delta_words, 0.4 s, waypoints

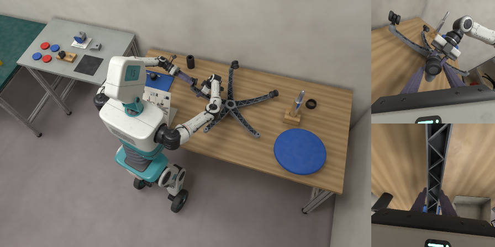R -56 1711 1229, -45 86 23, -46 0 -89, 39. L -104 1617 1264, 80 43 -41, -5 -63 -77, 66. Base. Camera 1806, -8 87 50, 100 9 0

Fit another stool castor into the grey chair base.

R right 1 down 1 tipright 1 close 11 L left 40 up 10 away 10 tipaway 2 cw 1 tipright 1 B501500500
